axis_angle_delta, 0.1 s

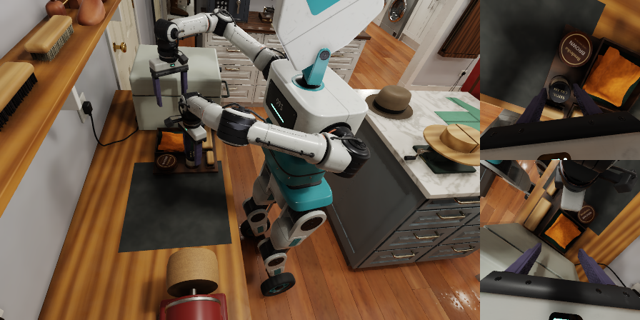R 449 -300 230, 0 0 -100, 94 35 0, 95. L 401 -141 59, 0 0 -100, 35 -94 0, 67. Base. Camera 529 623 830, -29 -65 -71, -95 30 11

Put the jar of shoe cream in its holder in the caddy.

right position: 0.0 0.0 0.0
left position: 0.0 0.0 1.5; rotation: 0.94 0.32 -0.11 0.1
base: 0.0 0.0 0.0
